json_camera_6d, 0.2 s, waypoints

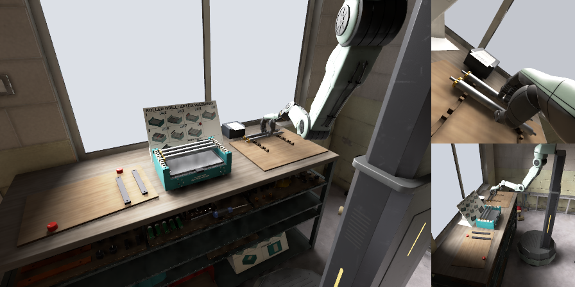R 319 -71 1420, -10 77 63, -44 -60 67, 31, tips 19 31 149, 31 81 150, 8 81 150, -14 48 79. Base. Camera 633, -1 -90 -44
{"arm": {"position": [0.319, -0.071, 1.420], "rotation": [-0.895, 0.207, -0.395, -0.435, -0.600, 0.671], "gripper": 0.031, "thumb": [0.019, 0.031, 0.149], "index": [0.031, 0.081, 0.150], "middle": [0.008, 0.081, 0.150], "ring": [-0.014, 0.048, 0.079]}, "base": [0.000, 0.000, 0.000]}

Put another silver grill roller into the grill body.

{"arm": {"position": [0.318, -0.066, 1.426], "rotation": [-0.895, 0.207, -0.396, -0.436, -0.600, 0.671], "gripper": 0.031, "thumb": [0.020, 0.030, 0.149], "index": [0.031, 0.081, 0.150], "middle": [0.008, 0.081, 0.150], "ring": [-0.014, 0.048, 0.079]}, "base": [0.000, 0.000, 0.000]}
